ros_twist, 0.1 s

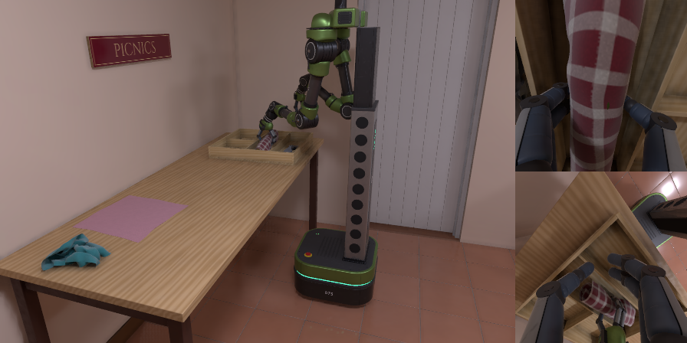R 326 -327 203, 0 0 -100, -79 61 0, 19, tips 0 -19 146, 12 17 147, -12 18 147. L 486 -107 55, 0 0 -100, 100 0 0, 45, tips 0 28 144, 12 -35 146, -12 -34 146. Base. Camera -312 2136 726, 34 -88 -34, -94 -35 -3

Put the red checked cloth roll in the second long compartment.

right_twist: {linear: {x: 0.000, y: 0.000, z: 0.000}, angular: {x: 0.00, y: 0.00, z: 0.00}}
right_gripper: {position: 0.019}
right_thumb: {thumb_x: 0.000, thumb_y: 0.000, thumb_z: 0.000}
right_index: {index_x: 0.000, index_y: 0.000, index_z: 0.000}
right_middle: {middle_x: 0.000, middle_y: 0.000, middle_z: 0.000}
left_twist: {linear: {x: -0.001, y: -0.001, z: -0.016}, angular: {x: 0.00, y: 0.00, z: 0.00}}
left_gripper: {position: 0.031}
left_thumb: {thumb_x: 0.000, thumb_y: 0.000, thumb_z: 0.000}
left_index: {index_x: 0.000, index_y: 0.000, index_z: 0.000}
left_middle: {middle_x: 0.000, middle_y: 0.000, middle_z: 0.000}
cmd_vel: {linear: {x: 0.000, y: 0.000}, angular: {z: 0.00}}
